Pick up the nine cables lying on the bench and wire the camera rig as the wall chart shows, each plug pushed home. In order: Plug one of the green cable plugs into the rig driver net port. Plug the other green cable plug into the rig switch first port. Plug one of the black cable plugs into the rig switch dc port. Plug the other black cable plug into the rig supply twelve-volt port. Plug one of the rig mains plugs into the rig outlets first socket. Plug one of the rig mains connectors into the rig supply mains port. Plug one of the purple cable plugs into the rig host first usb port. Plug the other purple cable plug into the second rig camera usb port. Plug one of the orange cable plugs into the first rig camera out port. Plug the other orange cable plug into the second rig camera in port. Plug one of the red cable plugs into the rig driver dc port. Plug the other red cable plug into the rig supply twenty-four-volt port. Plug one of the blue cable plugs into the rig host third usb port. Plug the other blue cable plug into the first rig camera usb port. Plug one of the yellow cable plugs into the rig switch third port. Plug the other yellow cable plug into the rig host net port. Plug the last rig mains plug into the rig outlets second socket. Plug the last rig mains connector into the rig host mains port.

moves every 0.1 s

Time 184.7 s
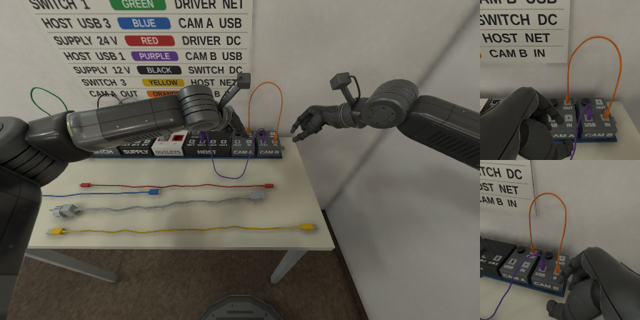C545 R542573350444583505505497600015t515526624i515568625m506543574r490540566l479539560e622547269 L502575355556581517524504403015t515474624i515433625m507457574r490459566l478461559e407545296 E500535

R499496452m500500501 L499499442499517500500e471501485
R499498460 L499499451499514499500e479502488
R499498472 L500499464499511500500e487501492
R499498486 L501499480e493500496
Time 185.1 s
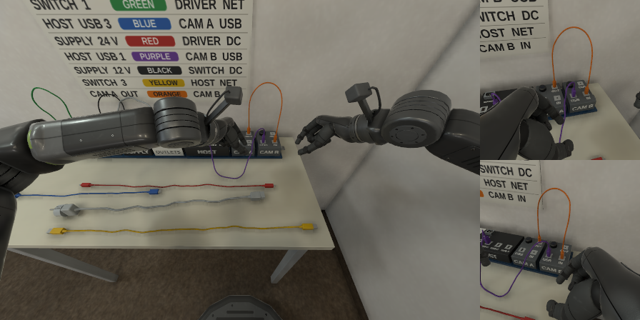C544 R542572337444583505505497600015t515526624i515568625m507543574r490540566l479539560e627547260 L502574337558581507507503400015t515474624i515433625m507457574r490459566l478461560e399545292 E500535

L501500492500503500500
R500499499
hold
hold
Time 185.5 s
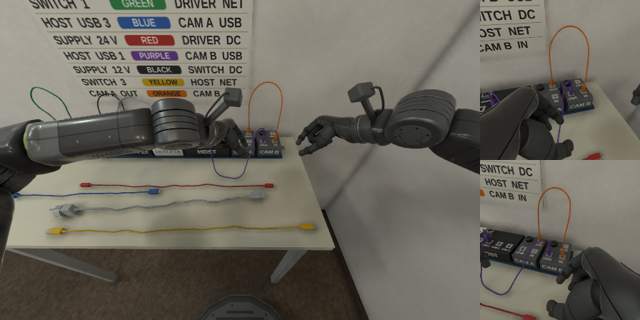C545 R542572336444583505505498600015t515526624i515568625m507543574r490540566l479539560e628547259 L503574336559581506506503400015t515474624i515433625m507457574r490459566l478461560e398545291 E500535

B500503500
B499511500
B498524500
B497537500
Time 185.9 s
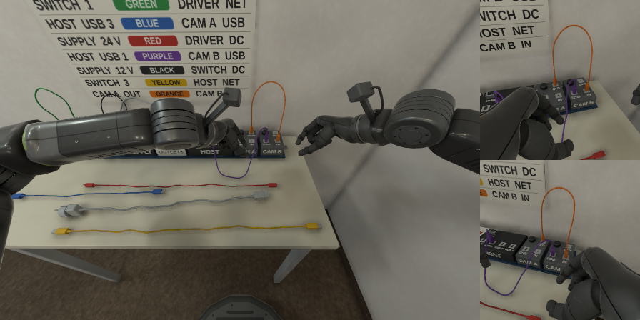C545 R541572336444582504504498600015t515526624i515568625m507543574r490540566l479539560e627547259 L502574336558581506506503400015t515474624i515433625m507457574r490459566l478461560e398545291 E500535

B496549501
B495557501
B494564501
B494567500
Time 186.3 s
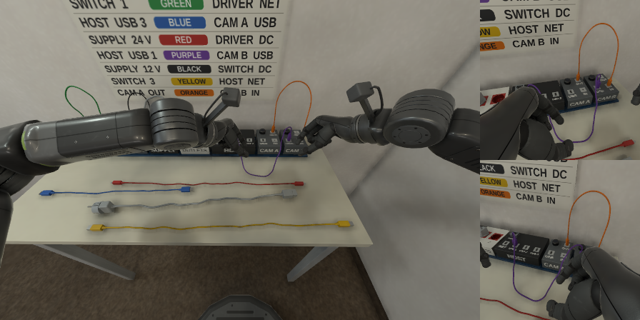C545 R541572336444583504504498600015t515526624i515568625m507543574r490540566l479539560e631547259 L502574336559581506506503400015t515474624i515433625m507457574r490459566l478461560e401545291 E500535

B494569500
R499499499 B495566500
B495561501
B495554501
